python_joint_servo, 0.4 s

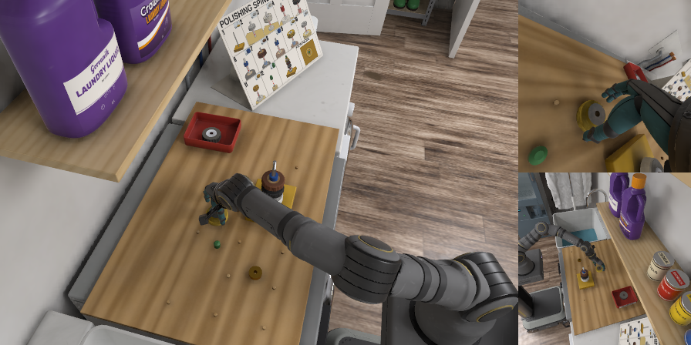R joints -26 60 -59 80 40 34 21, 614 -154 46, 0 0 -100, 64 -76 0, 68, tips 13 -1 105, 20 80 106, 6 80 105. Torso joints 540. Base. Camera 391 407 902, 13 -63 -76, -97 -23 3
arm.servo_j([-0.460, 1.054, -1.024, 1.391, 0.693, 0.585, 0.361])
arm.gripper.move(0.068)
arm.move_thumb(0.013, -0.001, 0.105)
arm.move_index(0.020, 0.080, 0.106)
arm.move_middle(0.006, 0.080, 0.105)
torso.move(0.540)
base.move(0.000, 0.000, 0.000)

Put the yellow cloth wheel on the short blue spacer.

arm.servo_j([-0.445, 1.084, -0.992, 1.396, 0.709, 0.542, 0.361])
arm.gripper.move(0.070)
arm.move_thumb(0.013, -0.002, 0.104)
arm.move_index(0.020, 0.081, 0.106)
arm.move_middle(0.006, 0.081, 0.105)
